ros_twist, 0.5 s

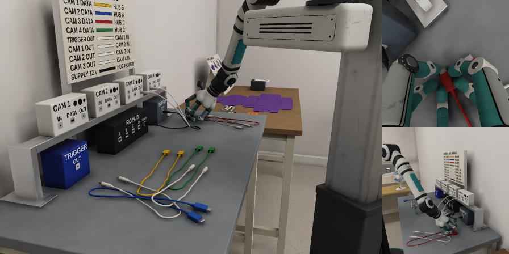R 790 16 18, 49 42 -76, -58 -49 -65, 27, tips 0 -25 144, 20 -6 143, 15 12 142, -16 12 142, -19 -6 143. Base. Camera -490 700 401, 85 -45 -29, -47 -88 0

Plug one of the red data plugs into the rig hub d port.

twist: {linear: {x: 0.001, y: 0.000, z: 0.024}, angular: {x: 0.00, y: 0.00, z: 0.00}}
gripper: {position: 0.025}
thumb: {thumb_x: 0.000, thumb_y: 0.003, thumb_z: 0.000}
index: {index_x: -0.003, index_y: 0.002, index_z: 0.000}
middle: {middle_x: -0.003, middle_y: -0.004, middle_z: 0.001}
ring: {ring_x: 0.002, ring_y: -0.003, ring_z: 0.000}
little: {little_x: 0.004, little_y: 0.002, little_z: 0.000}
cmd_vel: {linear: {x: 0.000, y: 0.000}, angular: {z: 0.000}}
